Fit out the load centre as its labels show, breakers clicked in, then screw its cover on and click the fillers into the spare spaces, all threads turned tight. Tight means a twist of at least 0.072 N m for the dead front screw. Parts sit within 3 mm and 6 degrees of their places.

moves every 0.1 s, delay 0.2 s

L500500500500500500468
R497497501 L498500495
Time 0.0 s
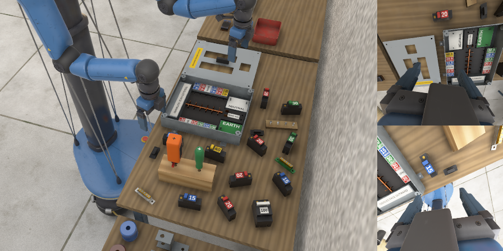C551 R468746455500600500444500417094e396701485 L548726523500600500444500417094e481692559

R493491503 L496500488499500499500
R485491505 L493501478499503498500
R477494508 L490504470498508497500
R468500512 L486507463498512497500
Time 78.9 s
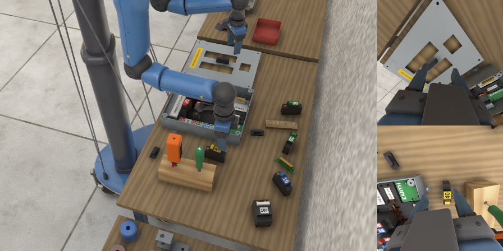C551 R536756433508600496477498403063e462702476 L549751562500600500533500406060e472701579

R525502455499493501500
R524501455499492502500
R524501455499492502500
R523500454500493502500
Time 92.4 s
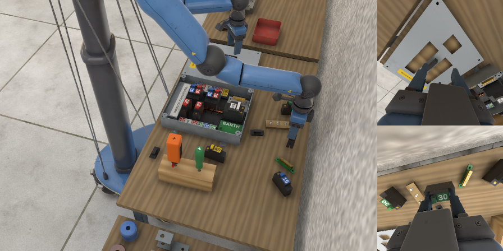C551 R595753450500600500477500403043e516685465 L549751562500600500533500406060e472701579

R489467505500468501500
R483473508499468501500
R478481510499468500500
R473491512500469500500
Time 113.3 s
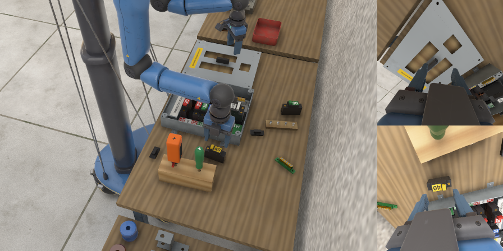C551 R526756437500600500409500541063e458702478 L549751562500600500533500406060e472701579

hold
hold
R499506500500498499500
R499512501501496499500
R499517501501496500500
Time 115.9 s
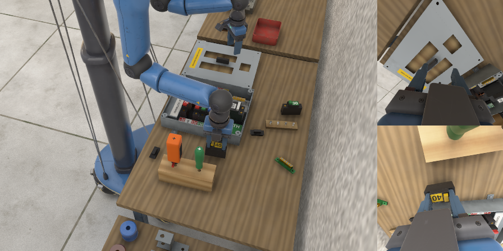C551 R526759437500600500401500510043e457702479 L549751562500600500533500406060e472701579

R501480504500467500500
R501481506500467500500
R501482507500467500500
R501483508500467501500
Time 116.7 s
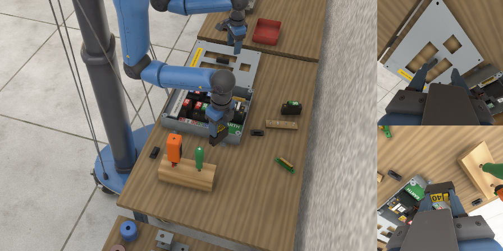C551 R527743443500600500439500421043e457702478 L549751562500600500533500406060e472701579

R502493515500467500500
R502495516500468500500
R503498517500468500500
R503499517500467500500
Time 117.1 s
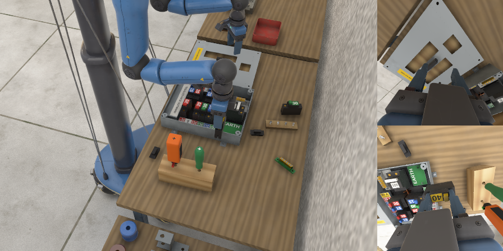C551 R527739449500600500486500401043e456702478 L549751562500600500533500406060e472701579

R503500517500467500500
R503500517501467500500
R503500516501467500500
R502501516500467500500
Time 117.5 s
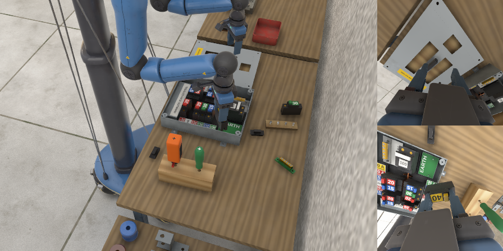C551 R529739457500600500536500407043e454702477 L549751562500600500533500406060e472701579

R502501517500467500500
R503500517500467500500
R503500517500468500500
R502500517500468499500
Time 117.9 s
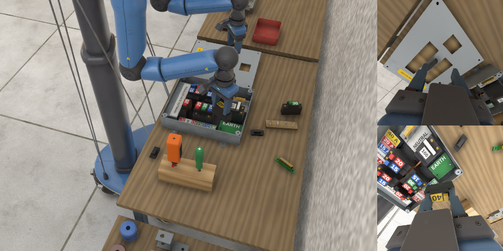C551 R530739465500600500577500437043e454702476 L549751562500600500533500406060e472701579

R503500517500467499500
R503501517500467500500
R503501518500467500500
R503500518500467500500
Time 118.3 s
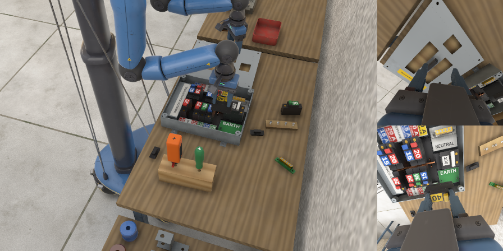C551 R531740472501600500598499483043e454702475 L549751562500600500533500406060e472701579

R502500518500467500500
R502501518501467500500
R503501519501468500500
R504500520500468500500
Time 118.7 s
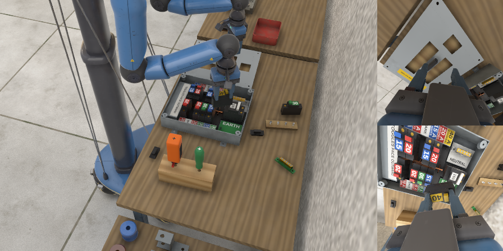C551 R532740480501600500594500534043e455702474 L549751562500600500533500406060e472701579

R504501520500467500500
R503502520500467500500
R503502520500469500500
R503502519500473500500
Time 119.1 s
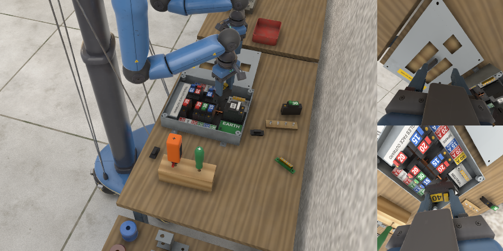C551 R534741489500600500566500575043e458702473 L549751562500600500533500406060e472701579

R502504516500478500500
R502506512500486500500
R501506509501494500500
R500503505
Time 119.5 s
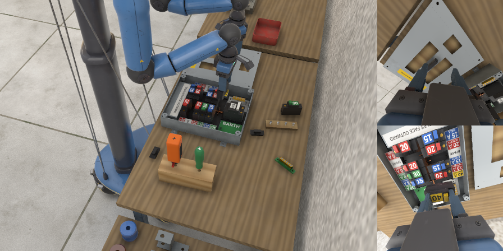C551 R535743497500600500533500595043e461702473 L549751562500600500533500406060e472701579

hold
R500500500
hold
hold
hold
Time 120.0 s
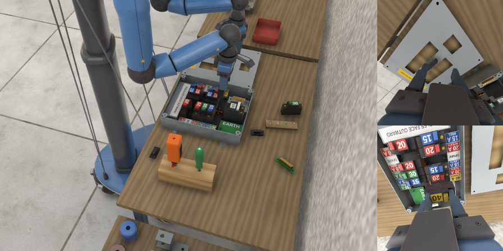C551 R535745499500600500530499595043e461702473 L549751562500600500533500406060e472701579

R501502500
R501507499499500500500
R500517499
R500525500
R500528500
R499527500
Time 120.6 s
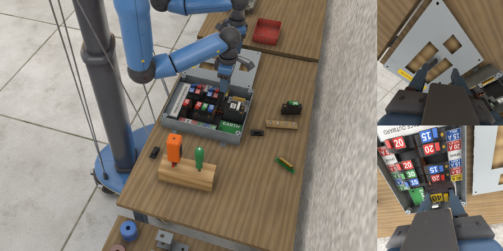C551 R536750498500600500530500595043e461702473 L549751562500600500533500406060e472701579

R499521500
R499515500
R499512500
R499511500
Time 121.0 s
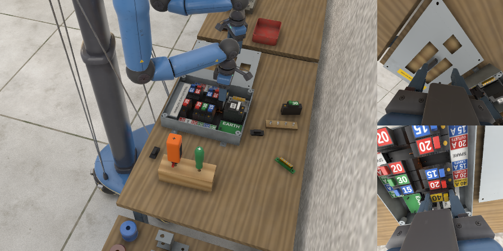C551 R536761499500600500530500595043e460702473 L549751562500600500533500406060e472701579

R500510500
R500513500
R500514500
R500512500
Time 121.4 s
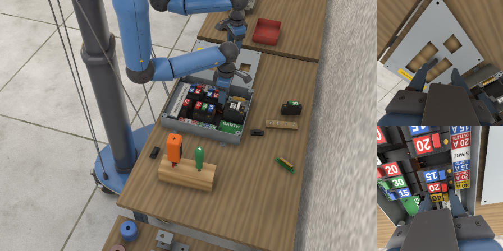C551 R536763499500600500530500595043e461702473 L549750562500600500533500406060e472701579

R500506500
R499499500
R499498500
hold
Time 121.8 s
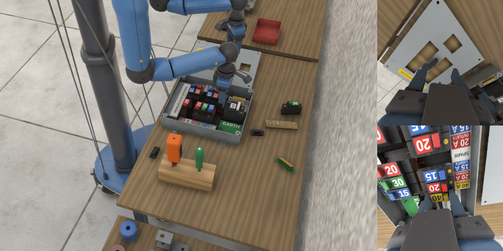C551 R536763499500600500530500595043e460702473 L549751562500600500533500406060e472702579

hold
hold
R500498500500500500517
hold
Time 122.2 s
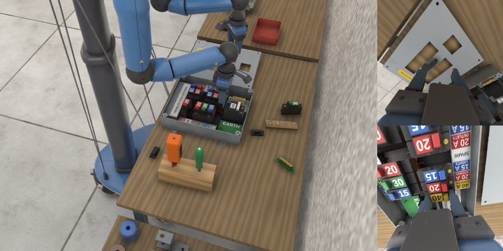C551 R536763499500600500530500595043e460702473 L549750562500600500533500406060e472701579

hold
hold
hold
hold
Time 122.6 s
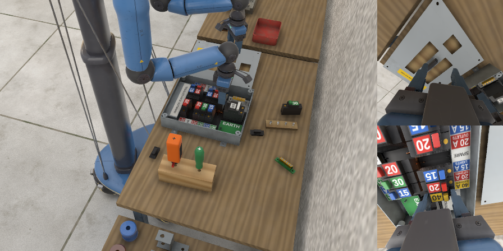C551 R536763499500600500530500595060e460702473 L549750562500600500533500406060e472701579

R500499500
R500493500
R500485500
R500478500
R499475500
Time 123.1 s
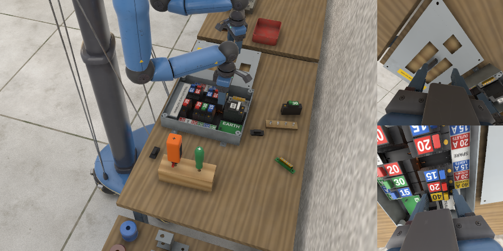C551 R536761499500600500530500595060e460702473 L549751562500600500533500406060e472701579

R499479500
R500486500
hold
R500499500
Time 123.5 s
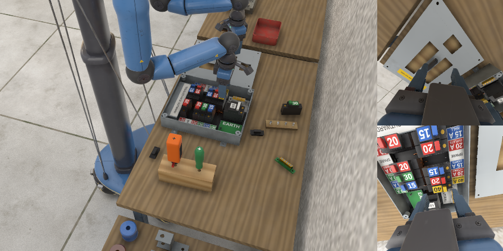C551 R535751498500600500530500595060e460702473 L549751562500600500533500406060e472701579

hold
hold
B499499504
B497498516
R500499500 B495495533
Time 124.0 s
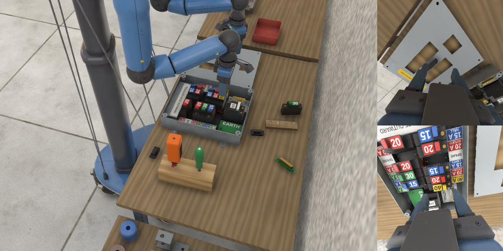C551 R535750499500600500530500595060e460702473 L549751562500600500533500406060e472701579

B493492549
B492491559
B492490564
B492490563
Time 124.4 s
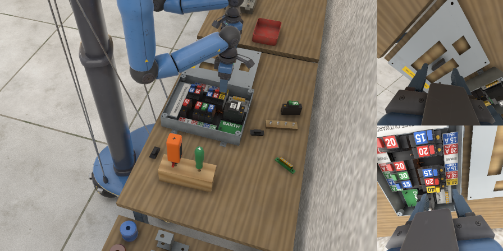C551 R536750507500600500519500598060e465702473 L542751571500600500544500410060e462701580

B492491558
B494493548
B496495533
B498498516
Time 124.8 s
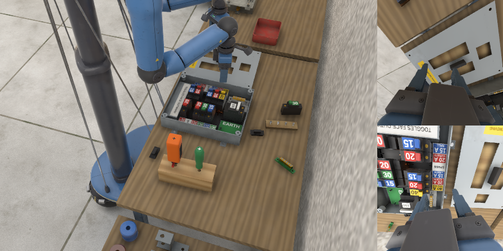C551 R535750520500600500500500600060e472702474 L529750585500600500560500420060e449701578

hold
hold
hold
hold
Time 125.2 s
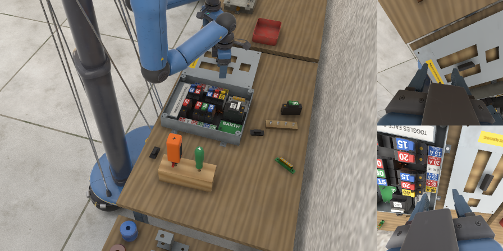C551 R534750524500600500496500600060e473702474 L526751588500600500564500423060e447701578

hold
R504494497500504500503
R511489495500508500500
R522489491500514500500
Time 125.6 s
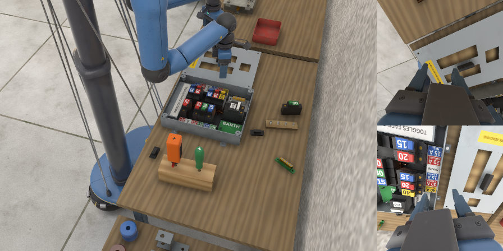C551 R534750523500600500496500600060e473702474 L526751588500600500564500423060e447701578

R532493485500519500500
R541498481500525500500
R546503479500529500500
R547505478500531500500
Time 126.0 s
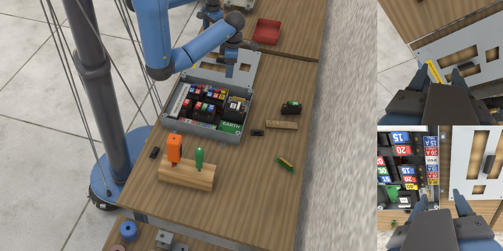C551 R546746518500600500521500598063e480702479 L526751588500600500564500423060e447701578

R546506478500533499500
R546507479499533499500
R546508479499533500500
R546507479500533500500
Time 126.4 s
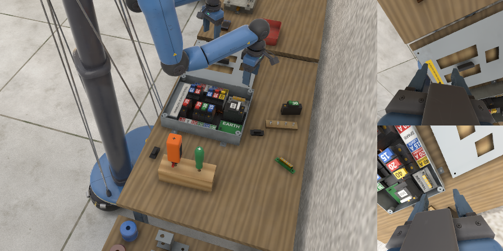C551 R567749509500600500565500576063e494700483 L526751588500600500564500423060e447701578

R547507478500532499500
R547506478500531499500
R545506479500529499500
R539505482500523499500
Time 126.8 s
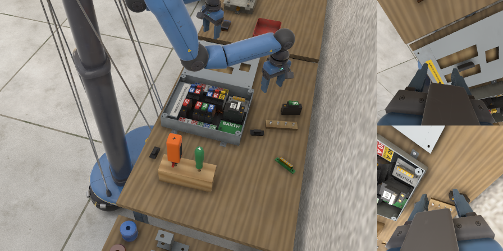C551 R588752499500600500594500535063e512695483 L526751588500600500564500423060e447701578

R532505486500517499500
R522506491499510499500
R512506495499504500500
R505503498500501500500
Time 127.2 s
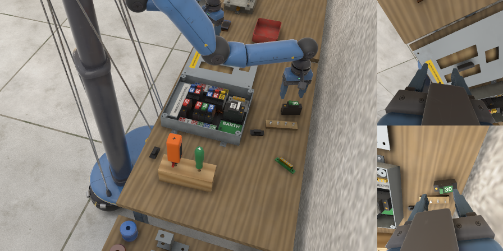C551 R604755492500600500600500503063e526687483 L526751588500600500564500423060e447701578

hold
R500500500
hold
hold
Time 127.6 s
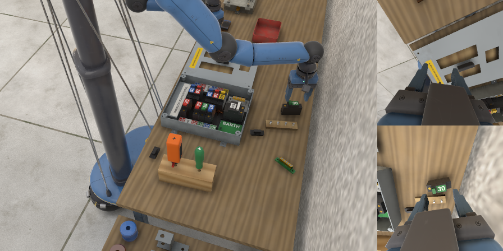C551 R606756491500600500600500501063e528686482 L526751588500600500564500423060e447701578

hold
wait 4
R499506501
R498513501
R498517500
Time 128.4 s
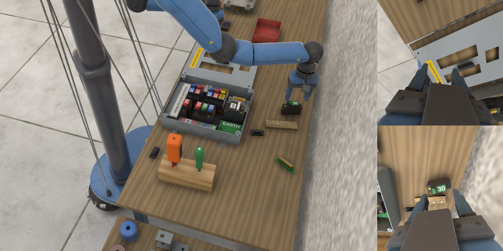C551 R606757491500600500600500502063e528686483 L526751588500600500564500423060e447701578

R499519500
R500516500
R500511500500500500460
R500506500500500500460
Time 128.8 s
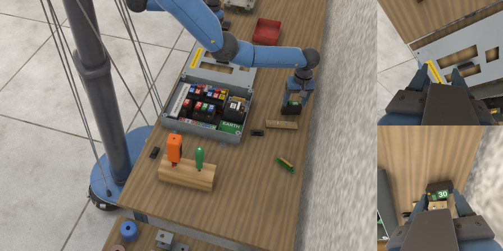C551 R606765491500600500600500502063e529685483 L526751588500600500564500423060e447701578

R500503500500500500460
R500500500500500499460
R500499500500500499460
R500500500500500500490
